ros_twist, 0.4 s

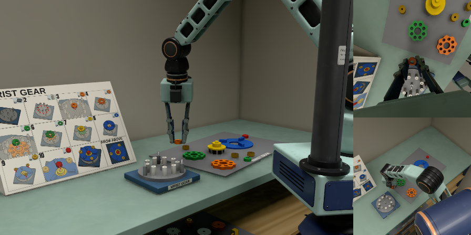R 411 351 106, 15 -4 -99, -24 -97 0, 25. Base. Camera -691 492 386, 97 -12 -19, -12 -99 0

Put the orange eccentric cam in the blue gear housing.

twist: {linear: {x: -0.159, y: 0.097, z: -0.005}, angular: {x: 0.00, y: 0.00, z: -0.30}}
gripper: {position: 0.019}
cmd_vel: {linear: {x: 0.000, y: 0.000}, angular: {z: 0.000}}
